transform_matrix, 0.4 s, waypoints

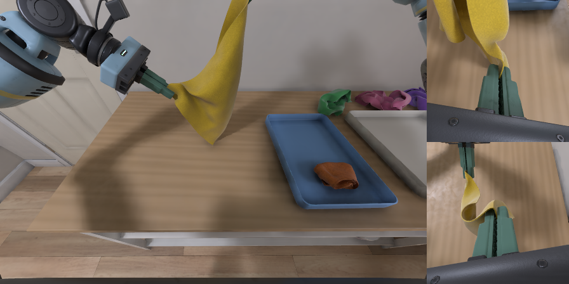R 624 -63 1130, 7 72 -70, 97 11 21, 2. L 561 108 967, 0 -78 -63, -97 15 -19, 2. Base. Head 0 49. Camera 239 0 1147, 66 0 -75, 0 -100 0
right matrix: -0.228 0.971 0.065 0.624 0.689 0.114 0.715 -0.063 0.687 0.208 -0.696 1.130; gripper: 0.002
left matrix: -0.241 -0.971 -0.003 0.561 -0.612 0.154 -0.776 0.108 0.753 -0.185 -0.631 0.967; gripper: 0.002
base: 0.000 0.000 0.000
head: 0.000 0.849

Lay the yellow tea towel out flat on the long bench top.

right matrix: -0.216 0.914 0.345 0.650 0.871 0.020 0.492 -0.091 0.442 0.406 -0.800 1.067
left matrix: -0.221 -0.917 0.333 0.621 -0.874 0.035 -0.484 0.149 0.432 -0.398 -0.809 1.006; gripper: 0.004
head: -0.001 0.848
